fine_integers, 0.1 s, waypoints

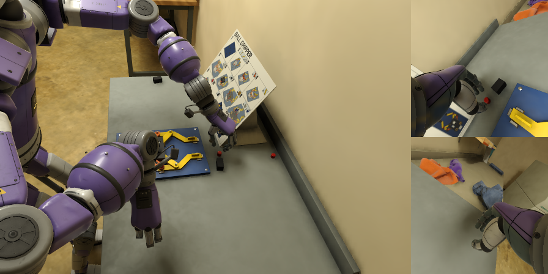R 341 -361 929, 0 0 -100, 2 -100 0, 28, tips 15 25 124, 24 68 125, 6 69 125, -10 40 66. L 592 -64 890, -1 0 -100, -87 49 0, 27, tips 15 -26 124, 24 -67 125, 7 -68 125, -10 -41 66. Base. Camera 343 -684 1575, 21 68 -70, 97 -20 10
34078,-36067,92921,31393,264,-67,2830,1492,2511,12421,2356,6816,12491,637,6867,12512,-984,4037,6596,59236,-6353,88982,15819,-27071,10,2677,1538,-2567,12425,2385,-6731,12536,662,-6757,12531,-987,-4053,6556,0,0,0

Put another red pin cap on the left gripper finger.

34153,-36027,92956,31394,409,-78,2738,1448,2525,12446,2405,6739,12490,635,6874,12509,-980,4033,6550,59392,-6589,86982,15772,-27182,-83,2784,1551,-2565,12427,2384,-6653,12494,663,-6754,12534,-985,-4053,6501,21,-12,1
